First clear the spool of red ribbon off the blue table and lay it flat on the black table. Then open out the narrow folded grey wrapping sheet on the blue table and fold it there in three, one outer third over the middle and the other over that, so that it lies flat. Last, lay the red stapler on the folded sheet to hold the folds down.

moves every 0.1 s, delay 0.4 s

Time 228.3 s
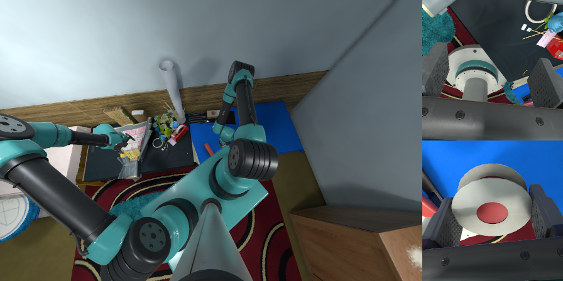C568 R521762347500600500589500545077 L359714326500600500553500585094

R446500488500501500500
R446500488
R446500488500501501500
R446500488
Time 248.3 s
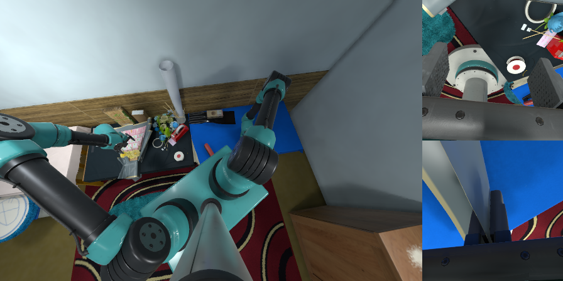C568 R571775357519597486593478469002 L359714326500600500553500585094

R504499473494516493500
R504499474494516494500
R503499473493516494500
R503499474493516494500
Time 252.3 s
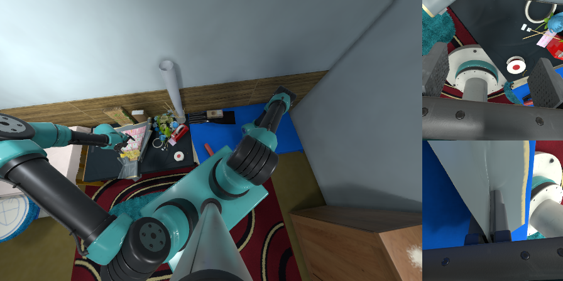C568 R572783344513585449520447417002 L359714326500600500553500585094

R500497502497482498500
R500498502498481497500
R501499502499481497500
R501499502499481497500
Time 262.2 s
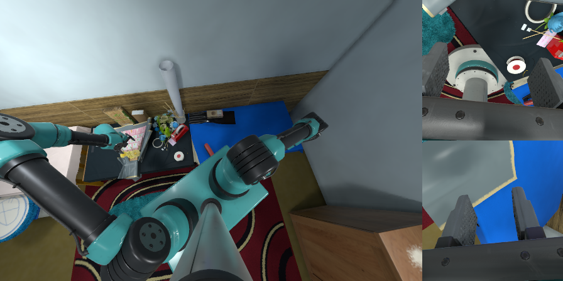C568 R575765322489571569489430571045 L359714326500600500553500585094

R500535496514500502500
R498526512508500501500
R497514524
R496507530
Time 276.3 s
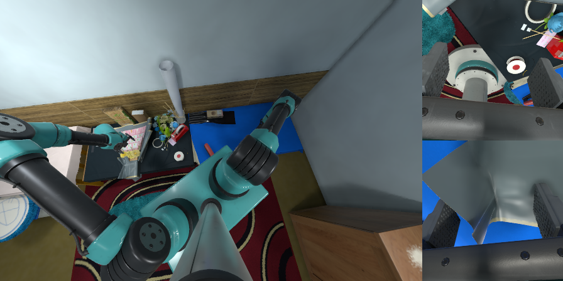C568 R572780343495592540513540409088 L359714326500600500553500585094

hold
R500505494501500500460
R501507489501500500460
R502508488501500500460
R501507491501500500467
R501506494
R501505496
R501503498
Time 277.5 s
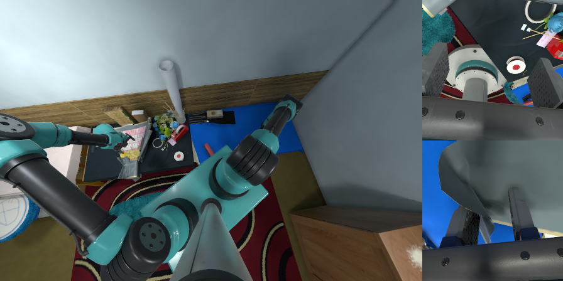C568 R573783337494591540513540409036 L359714326500600500553500585094

R501503498493500499500
R501504497486500498500
R500503498484500497500
R500502497484500497500
R501501499483500497500
R501501500483500497500
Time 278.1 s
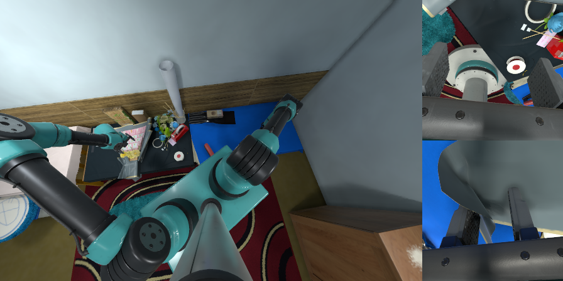C568 R573783337495593536513537408037 L359714326500600500553500585094

R500501501484500498500
R500501501484500498500
R500501501487500498500
R499500502489500499500
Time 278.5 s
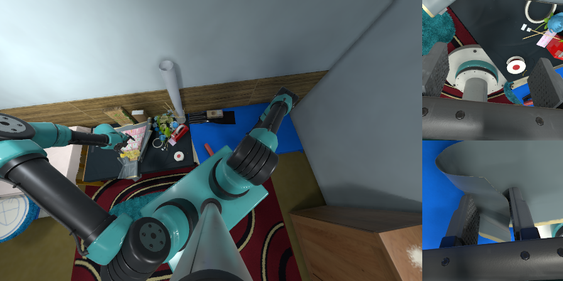C568 R573784336499599513514513402037 L359714326500600500553500585094

R500500500491500499500
R500501501493501499500
R500501501493500499500
R500502501493500500500
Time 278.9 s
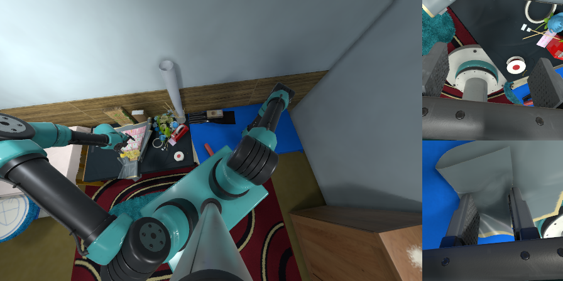C568 R573785336502600491515491401037 L359714326500600500553500585094

hold
hold
hold
hold
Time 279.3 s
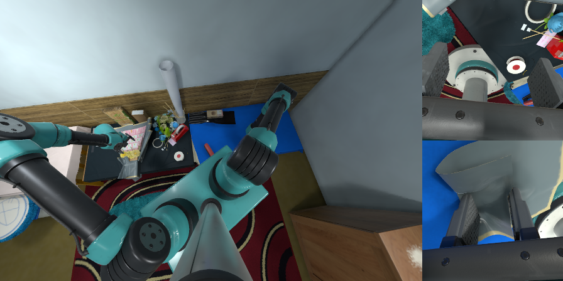C568 R573784337504598480514479403036 L359714326500600500553500585094

R500500497499500500522
R501496494
R501490493
R502484494
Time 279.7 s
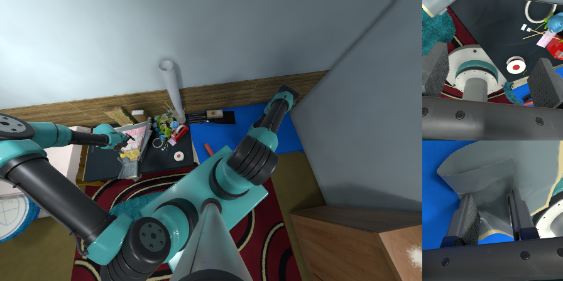C568 R573784337503597477514476404036 L359714326500600500553500585094

R507480497
R513481500
R524491501
R531504501
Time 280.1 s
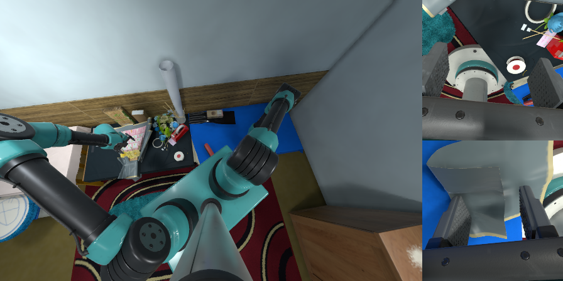C568 R573781335503597476514476404058 L359714326500600500553500585094

R523515501
R509521501
R502519500
R501513500
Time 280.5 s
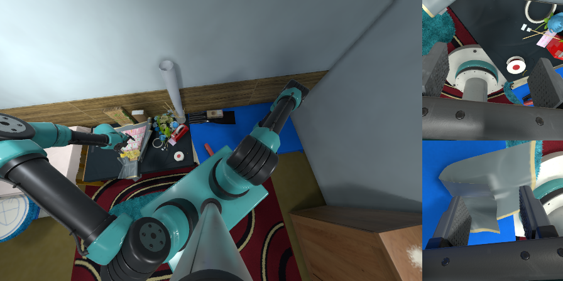C568 R581775335503597476514475404058 L359714326500600500553500584094

R500507500
hold
hold
hold
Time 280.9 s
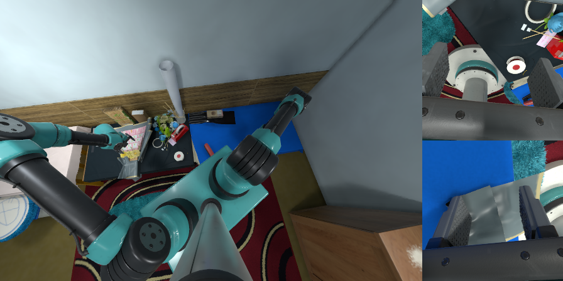C568 R586783335503597476514475404058 L359714326500600500553500585094

hold
hold
R499503499499500499500
hold
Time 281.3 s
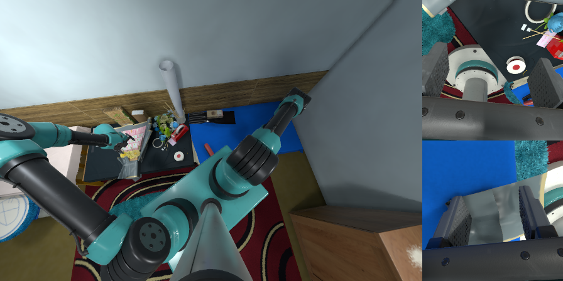C568 R586783335503597477514476404058 L359714326500600500553500585094

hold
hold
hold
hold
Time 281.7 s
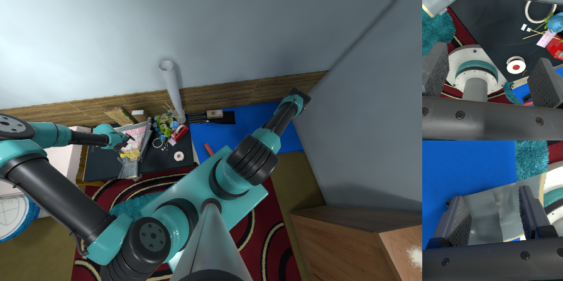C568 R586783335503597477514476404058 L359714326500600500553500585094

hold
R499494499
R497484499
R488476499
R477475498
R463486497
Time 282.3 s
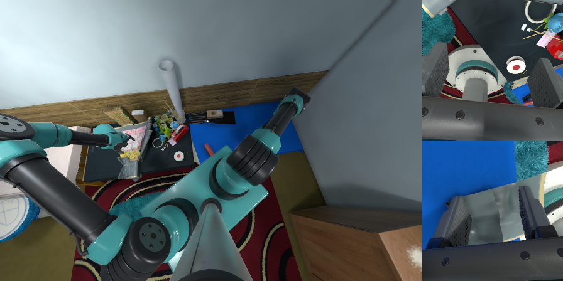C568 R586783335503597477514476404058 L359714326500600500553500585094

R456501497
R467516498
R485525499
R496524499
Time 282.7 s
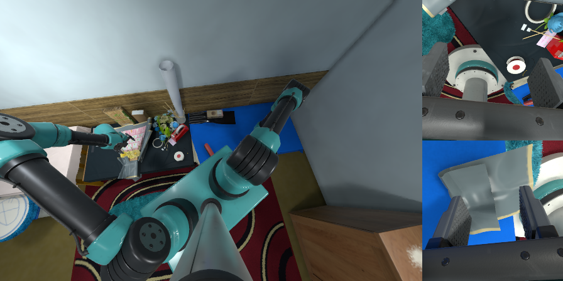C568 R579774335504597476514476404058 L359714326500600500553500584094

R499516500 L500500500
R500508500
hold
hold
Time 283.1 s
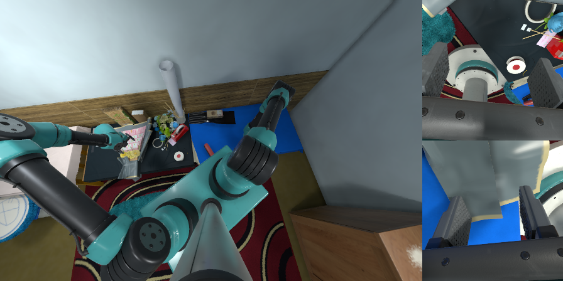C568 R567782334504597476514475404058 L359714326500600500553500584094

hold
hold
hold
hold
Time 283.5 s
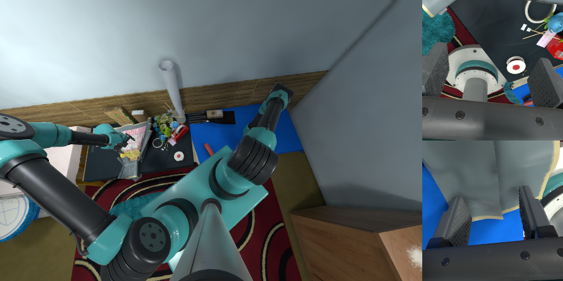C568 R567783334503597476514476404057 L359714326500600500553500585094

hold
R501503495499499500500
R502502491499498500500
R502502486499498500500
R502502482499497499500 L500500500
R502502483499497499500
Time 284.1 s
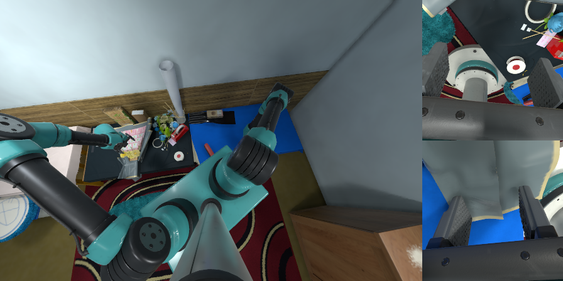C568 R567783334503597477514476404058 L359714326500600500553500585094

R502502487
R501502491498499500500
hold
hold
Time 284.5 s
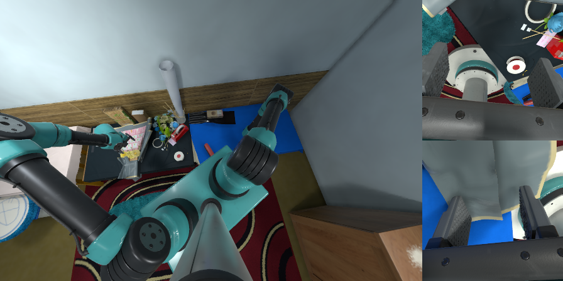C568 R568783328505597478518477404058 L359714326500600500553500584094

hold
hold
hold
hold
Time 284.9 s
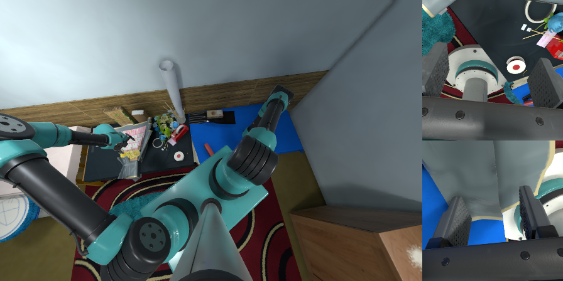C568 R569783327504597477519477405058 L359714326500600500553500584094

hold
hold
hold
hold
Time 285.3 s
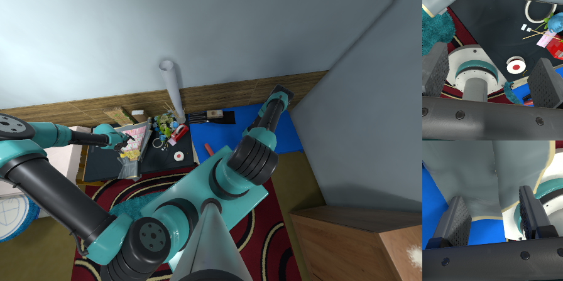C568 R569783327504597477519477405058 L359714326500600500553500585094

hold
hold
hold
hold
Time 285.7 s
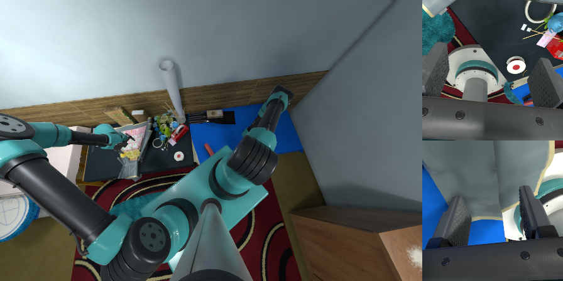C568 R569783327504597477519477405058 L359714326500600500553500584094

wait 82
R500492498
R501483497
R502482497502500500500
R503485498506500500500
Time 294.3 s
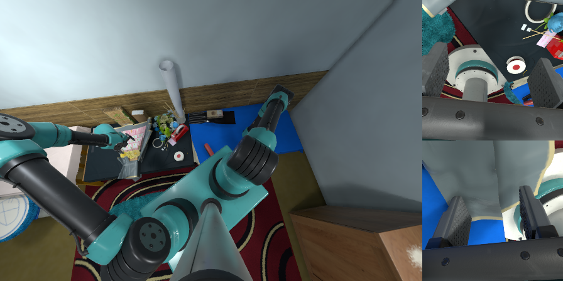C568 R569783327504597477519476405058 L359714326500600500553500585094

R503489499510500501500
R504491500512501502500
R502494500510501502500
hold
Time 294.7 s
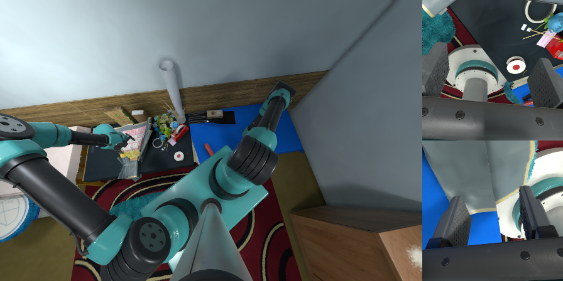C568 R569777326504598479519479404058 L359714326500600500553500585094

hold
R504496499508501501530
R507491498515501503500
R507489498518501503500
